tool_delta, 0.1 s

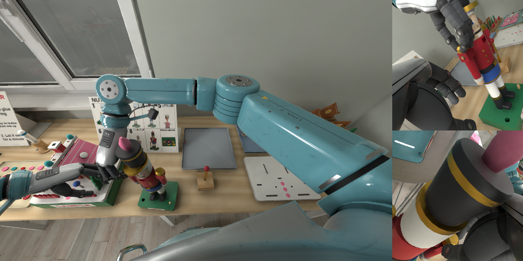R -207 365 175, 2 100 -3, -34 -2 -94, 18, tips 15 30 124, 24 63 125, 6 63 125. L -312 420 143, 36 93 0, -66 26 -71, 36, tips 15 -22 124, 24 -72 125, 6 -72 126. Base. Head -16 48. Camera 624, 0 74 67, 100 0 0

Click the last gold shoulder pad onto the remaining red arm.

R500500499500500500486t499505499i500498500m499497499 L500500500t500500500i500500500
